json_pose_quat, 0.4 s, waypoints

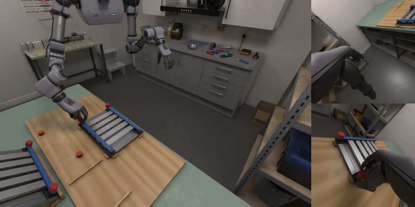R 498 -362 71, 0 -2 -100, 67 75 -1, 32, tips 15 23 124, 23 70 125, 5 70 125, -11 40 66, -27 38 59. L 410 260 214, 0 0 -100, -100 0 0, 96, tips 15 12 123, 26 -105 124, 5 -106 125, -16 -106 122, -40 -102 103. Base. Camera 1237 -365 634, -66 45 -60, 55 83 2
{"right": {"position": [0.498, -0.362, 0.071], "rotation": [0.005, 0.357, 0.934, -0.009], "gripper": 0.032, "thumb": [0.015, 0.023, 0.124], "index": [0.023, 0.070, 0.125], "middle": [0.005, 0.070, 0.125], "ring": [-0.011, 0.040, 0.066], "little": [-0.027, 0.038, 0.059]}, "left": {"position": [0.410, 0.260, 0.214], "rotation": [0.000, -0.707, 0.707, 0.000], "gripper": 0.096, "thumb": [0.015, 0.012, 0.123], "index": [0.026, -0.105, 0.124], "middle": [0.005, -0.106, 0.125], "ring": [-0.016, -0.106, 0.122], "little": [-0.040, -0.102, 0.103]}, "base": [0.000, 0.000, 0.000]}

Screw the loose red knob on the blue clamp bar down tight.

{"right": {"position": [0.499, -0.363, 0.071], "rotation": [0.003, -0.082, 0.997, -0.005], "middle": [0.005, 0.071, 0.125], "ring": [-0.012, 0.040, 0.066]}}
